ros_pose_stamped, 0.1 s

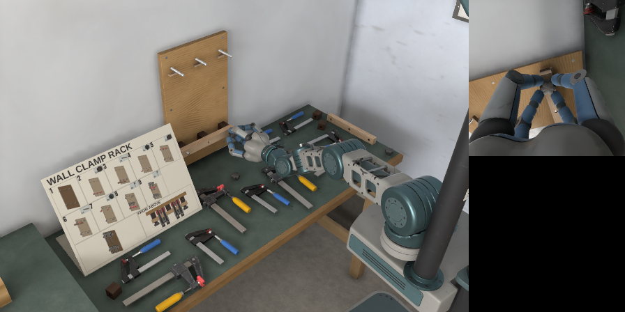R 750 135 123, 99 12 -7, -14 85 -50, 28, tips 0 -22 157, 25 0 158, 0 25 157, -21 0 158. Base. Camera -412 940 1119, 65 -45 -61, -57 -82 0
pose: {position: {x: 0.7500, y: 0.1346, z: 0.1228}, orientation: {x: -0.233, y: 0.693, z: -0.139, w: 0.668}}
gripper: {position: 0.0284}
thumb: {thumb_x: 0.0000, thumb_y: -0.0225, thumb_z: 0.1570}
index: {index_x: 0.0251, index_y: 0.0000, index_z: 0.1578}
middle: {middle_x: 0.0000, middle_y: 0.0250, middle_z: 0.1574}
ring: {ring_x: -0.0212, ring_y: 0.0000, ring_z: 0.1577}
base: {forward: 0.0000, left: 0.0000, turn_left: 0.000}

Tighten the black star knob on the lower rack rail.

pose: {position: {x: 0.7508, y: 0.1341, z: 0.1227}, orientation: {x: -0.233, y: 0.693, z: -0.139, w: 0.668}}
gripper: {position: 0.0098}
thumb: {thumb_x: 0.0000, thumb_y: -0.0135, thumb_z: 0.1540}
index: {index_x: 0.0081, index_y: 0.0000, index_z: 0.1518}
middle: {middle_x: 0.0000, middle_y: 0.0100, middle_z: 0.1514}
ring: {ring_x: -0.0092, ring_y: 0.0000, ring_z: 0.1517}
